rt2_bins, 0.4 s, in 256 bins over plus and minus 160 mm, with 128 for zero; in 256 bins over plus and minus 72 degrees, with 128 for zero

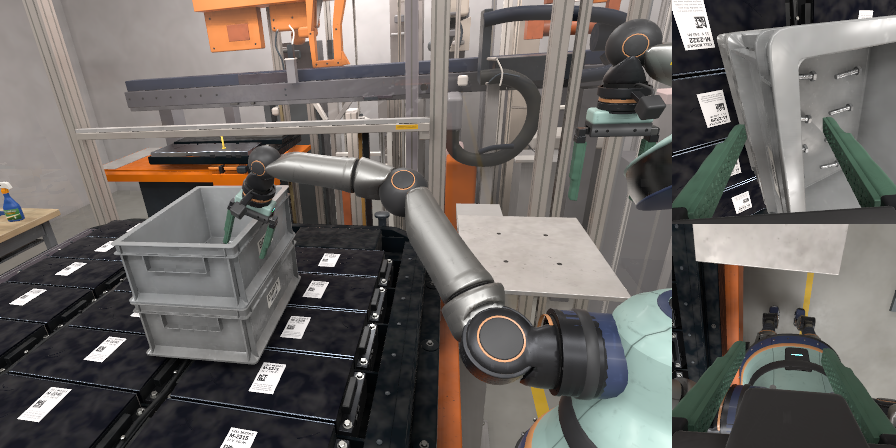R 280 53 261, 0 0 -100, 0 -100 0, 80. L 319 755 108, 13 41 -90, -4 91 41, 80. Camera -459 314 524, 88 25 -40, 24 -97 -7

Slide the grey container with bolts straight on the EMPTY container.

0 128 128 128 128 128 128 0 113 101 166 138 128 128 0
